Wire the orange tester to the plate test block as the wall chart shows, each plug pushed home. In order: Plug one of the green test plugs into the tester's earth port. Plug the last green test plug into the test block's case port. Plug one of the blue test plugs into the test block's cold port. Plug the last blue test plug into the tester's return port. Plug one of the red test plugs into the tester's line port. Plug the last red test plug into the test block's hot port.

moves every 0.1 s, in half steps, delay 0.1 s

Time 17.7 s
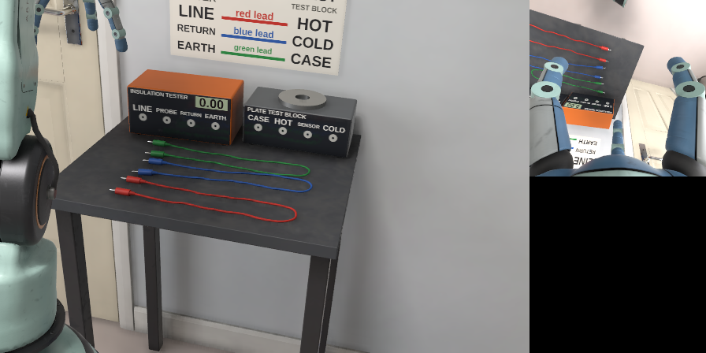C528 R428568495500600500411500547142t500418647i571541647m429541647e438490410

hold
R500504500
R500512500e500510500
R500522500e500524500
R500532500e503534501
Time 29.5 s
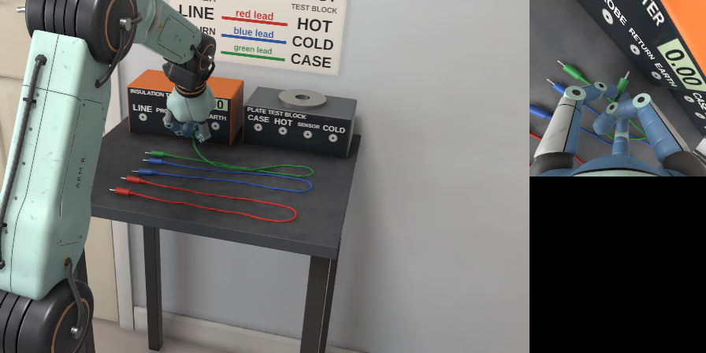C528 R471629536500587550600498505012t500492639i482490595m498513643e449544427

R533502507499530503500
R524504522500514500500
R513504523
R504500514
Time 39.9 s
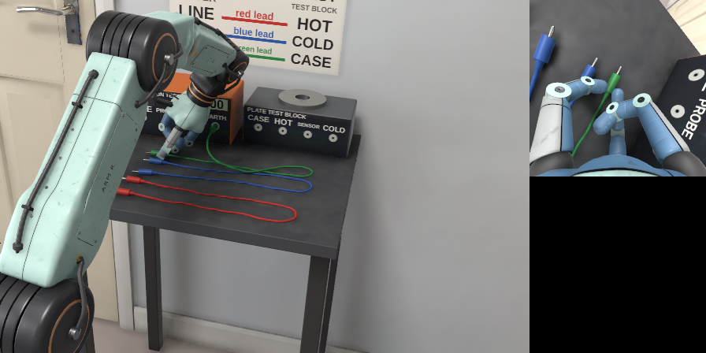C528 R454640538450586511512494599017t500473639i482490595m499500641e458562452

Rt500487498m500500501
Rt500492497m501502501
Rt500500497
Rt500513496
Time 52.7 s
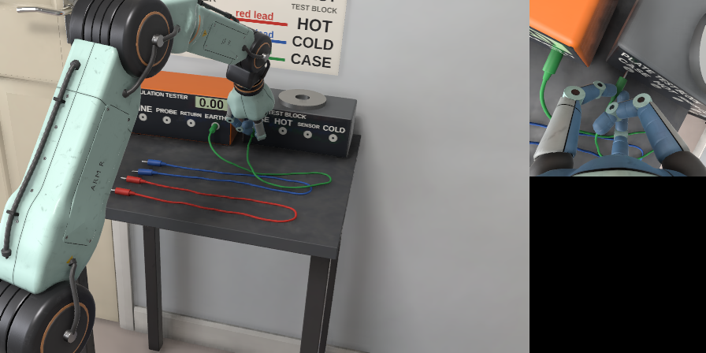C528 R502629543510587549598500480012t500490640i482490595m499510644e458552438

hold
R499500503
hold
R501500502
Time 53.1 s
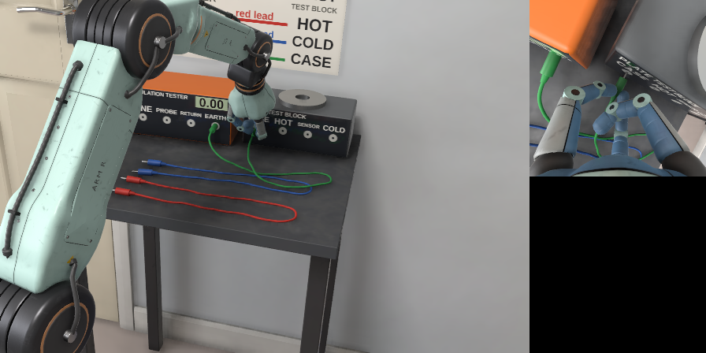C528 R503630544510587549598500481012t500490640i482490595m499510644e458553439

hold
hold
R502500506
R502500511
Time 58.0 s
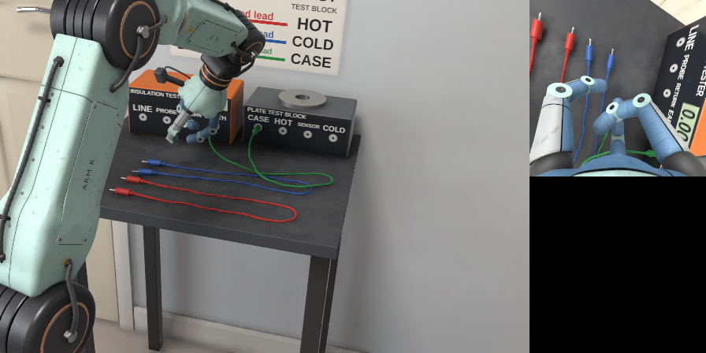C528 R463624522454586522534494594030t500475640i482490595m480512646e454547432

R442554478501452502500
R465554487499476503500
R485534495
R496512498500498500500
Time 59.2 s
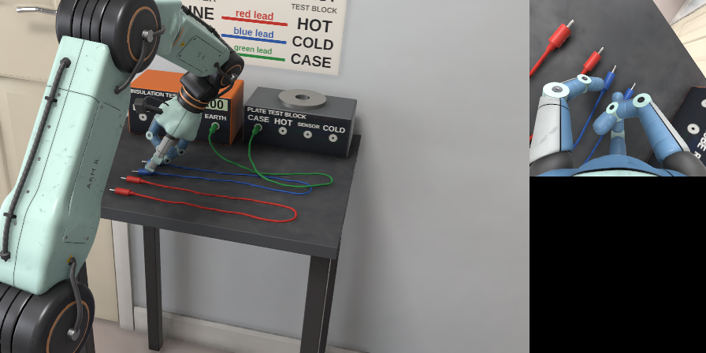C528 R451636517449586508504493600023t500470641i482490595m494504643e454550437

hold
hold
hold
R497510499
R494520499
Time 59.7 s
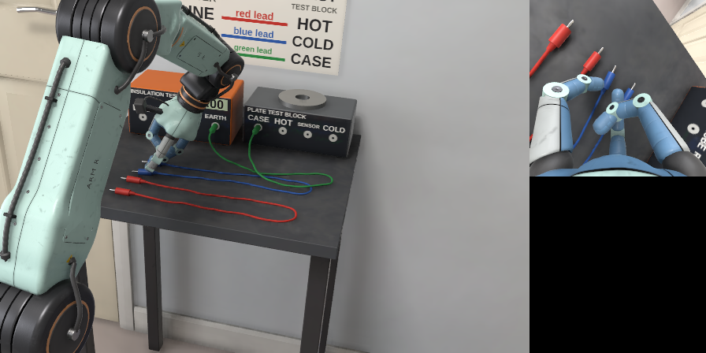C528 R451636517449586508504493600019t500470641i482490595m499501641e454550437

R494522499
R497518499500502500500
R500514500
R502510499
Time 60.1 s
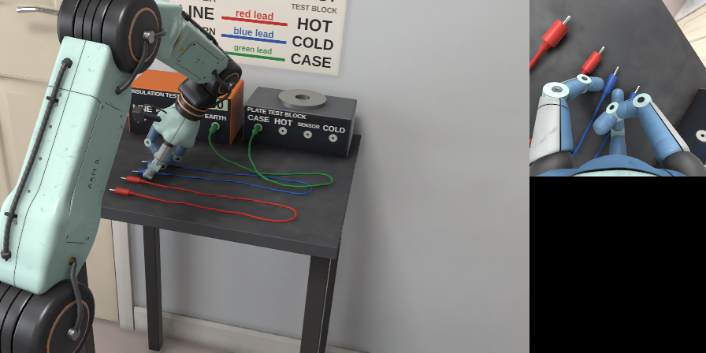C528 R450640517449585508504493600019t500470641i482490595m499501641e454551438

Rt500502497
Rt500500497
Rt500498497
Rt500497497
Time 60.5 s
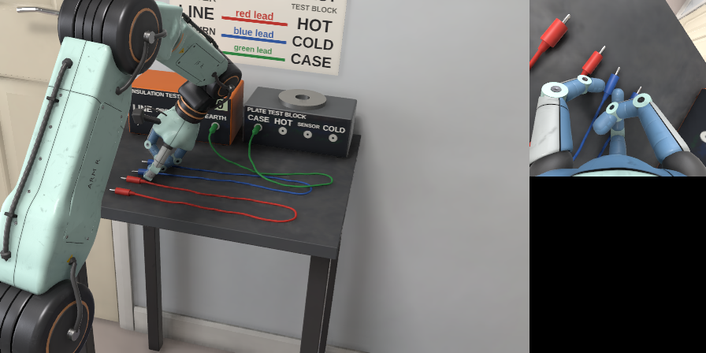C528 R450641517449585508505494600017t500472638i482490595m500500641e454551438

Rt500508498m498501502
Rt500515502m496501503
Rt500513503m494502504
Rt500512504m493502505
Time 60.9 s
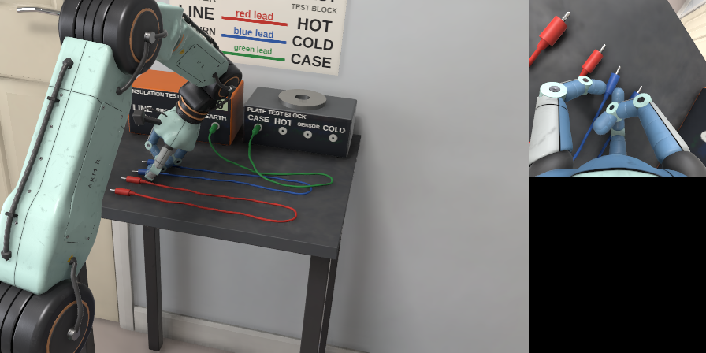C528 R451641517449585508505493600014t500476636i482490595m501500640e454551438

Rt500514501m492498504
Rt500516498m491494503
Rt500520493m492488500
Rt500523487m495486497
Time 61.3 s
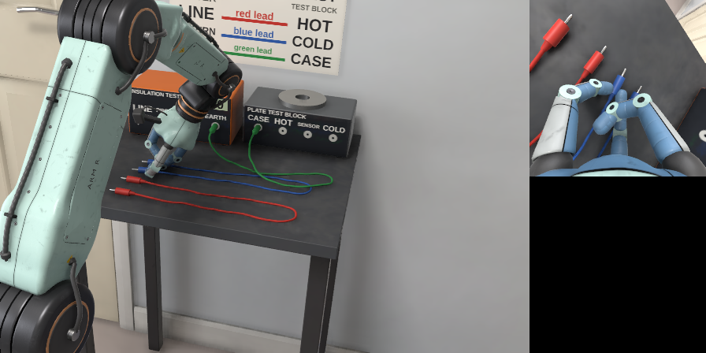C528 R451640516449585508504493600013t500485641i482490595m499507644e454550438

Rt500520489m499484494
Rt500516490m502482492
hold
hold
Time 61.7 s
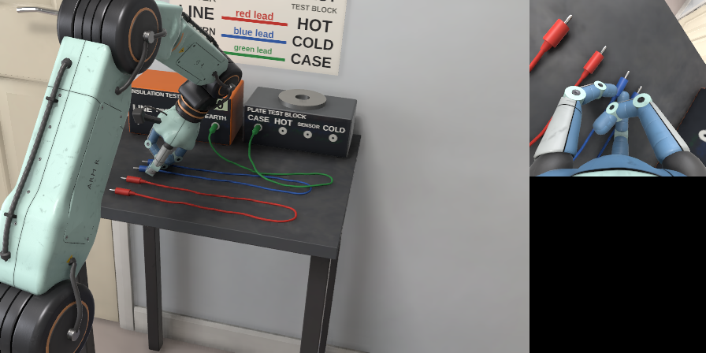C528 R451640516449585508504493600012t500490640i482490595m498511644e454550437

R505494504
R517478503500504500500
R538464499500516500500
R560458497499528498500
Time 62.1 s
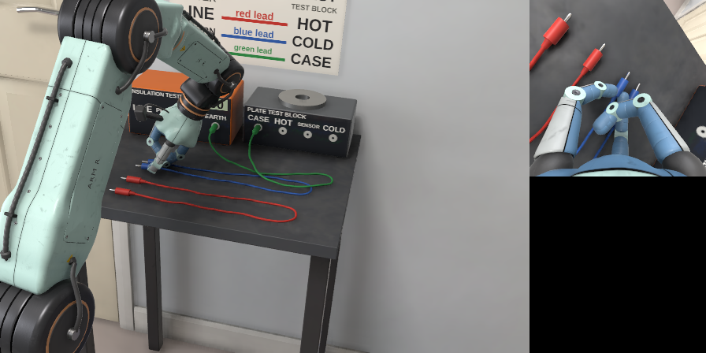C528 R452638517449586509506493600012t500491640i482490595m496512644e454550437

R580462495497540499500
R592468497497548499500
R593474499497554499500
R588480499497558499500
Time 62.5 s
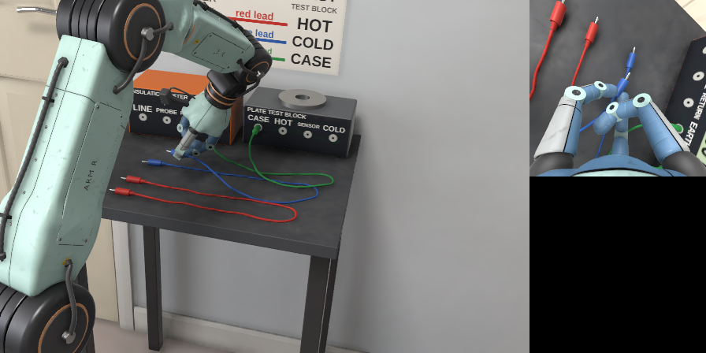C528 R469630517454586521534495594012t500491640i482490595m496512644e456548432

R587486501497560499500
R584490500497558499500
R582492501498558501500
R583494503500558500500
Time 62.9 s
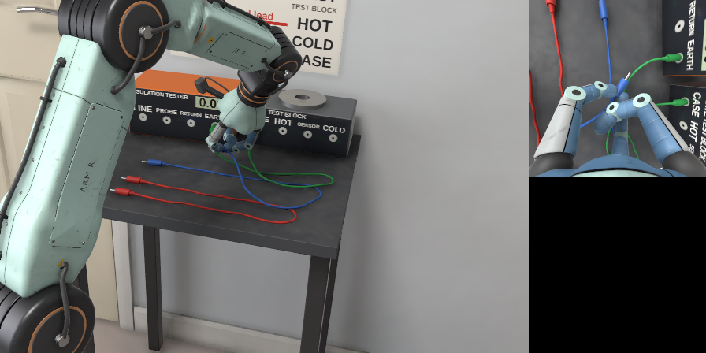C528 R489627517466586537571497570012t500491640i482490595m496512644e458547429

R584494504499560498500
R584496504497560499500
R588498507498558501500
R593502511498556501500
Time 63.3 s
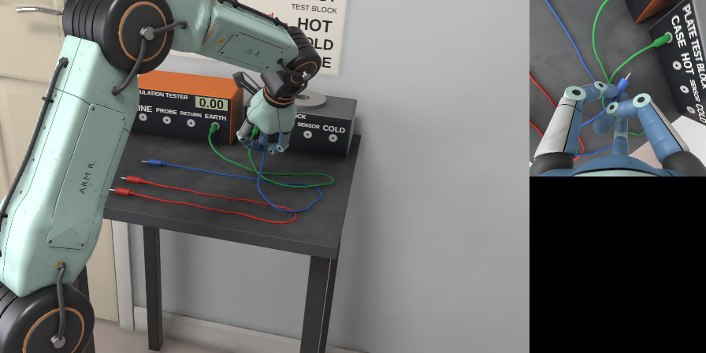C528 R508625518485587547595499532012t500491640i482490595m496512644e459547428

R596504516498554501500
R599508519500550500500
R595512528499536498500
R582516537499522498500
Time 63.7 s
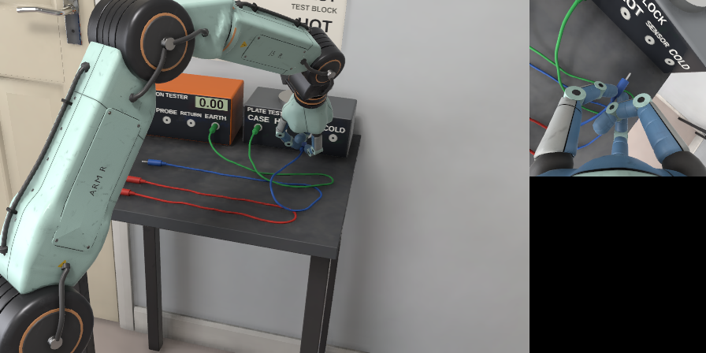C528 R530626521503587549600501492012t500491640i482490595m496512644e466552432

R555516543
R526510540502502499500
R511506528
R504504517
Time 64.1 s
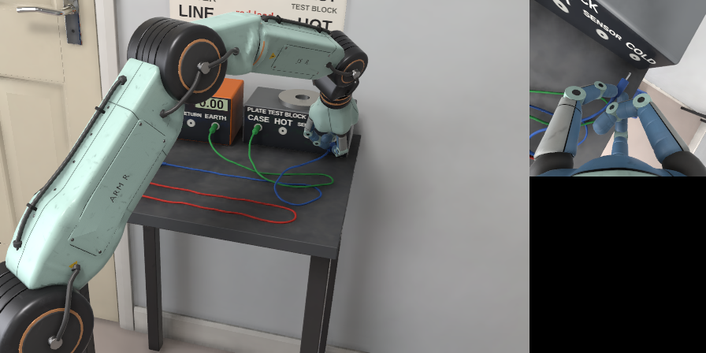C528 R543629529508588548598501482012t500491640i482490595m496512644e475561440

hold
R498500501
hold
hold
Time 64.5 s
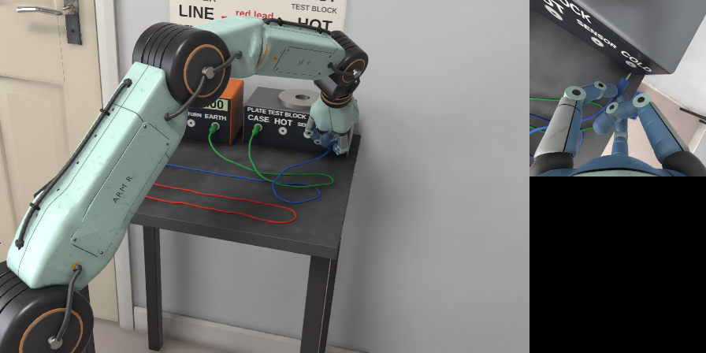C528 R543629531508587548598500482012t500491640i482490595m496512644e476562441

R501500504502494499500
R498498508502488499500
R498500508500488500500
R498500508500490500500
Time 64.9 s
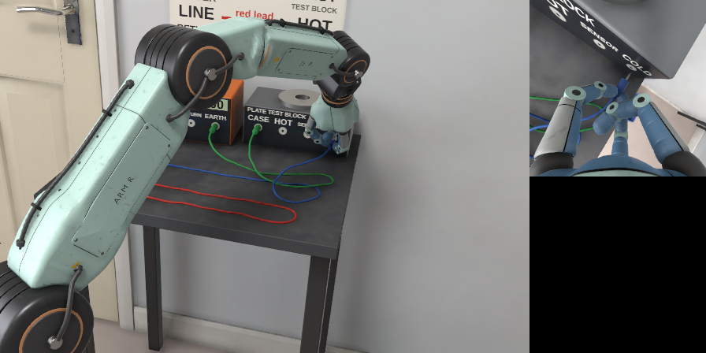C528 R543629533506587549599500488012t500491640i482490595m496512644e477563442

R501498509
R503498508
R502500506
R502502506
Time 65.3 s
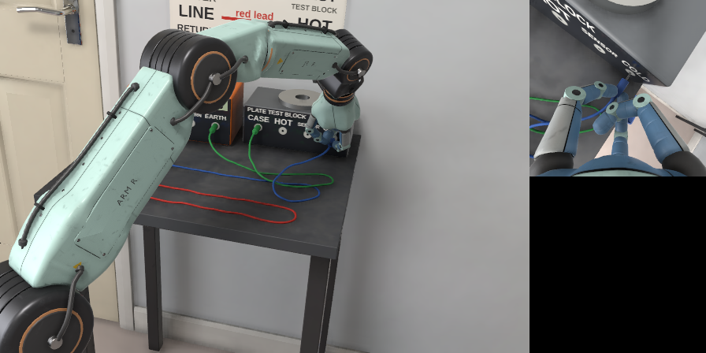C528 R543629534504587549600500491012t500491640i482490595m496512644e478565443

hold
hold
hold
R501498504
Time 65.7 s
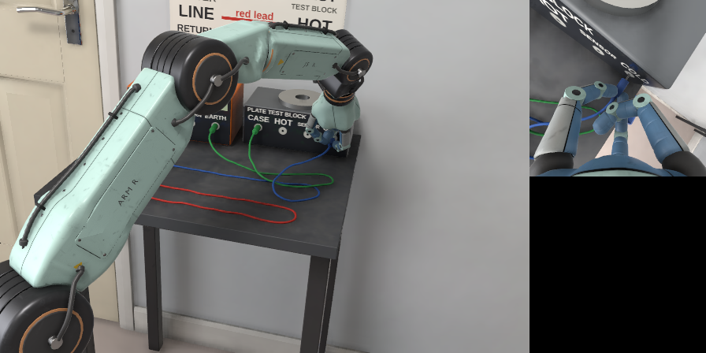C528 R543629535504587549600500491012t500491640i482490595m496512644e478565444

R501498509
R502500511
R503500512
R503502512
